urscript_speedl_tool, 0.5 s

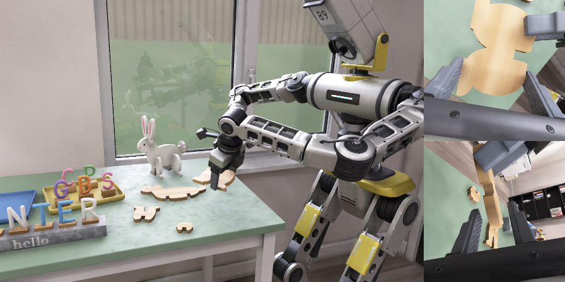R 18 381 985, -37 26 -89, -25 -95 -17, 36. L 44 377 917, -7 90 43, 62 -29 73, 81. Base. Camera 1267, 1 28 96, 100 -2 0

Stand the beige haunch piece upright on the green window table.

speedl(in_tool([0.001, 0.002, 0.047, 0.00, 0.00, 0.00]), a=5) # right
rq_move(172) # right
speedl(in_tool([0.000, 0.000, 0.000, 0.00, 0.00, 0.00]), a=5) # left
rq_move(102) # left
set_base([0.000, 0.000, 0.000])
